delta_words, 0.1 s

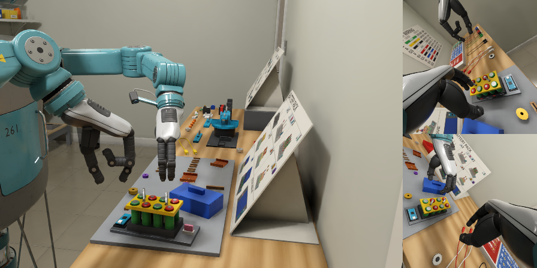R -148 244 568, 0 100 0, 98 0 20, 12, tips 15 28 125, 15 66 125, 6 44 74. L -73 307 754, 0 100 0, -15 0 99, 54, tips 15 -12 124, 23 -80 125, 6 -80 125. Camera 442, 1 28 96, 100 -2 0

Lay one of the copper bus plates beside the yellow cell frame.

R right 0 close 1t500500500i500500500m500500500 L right 8 up 2 away 24 ccw 10 open 1t500500500i500498500m500498500
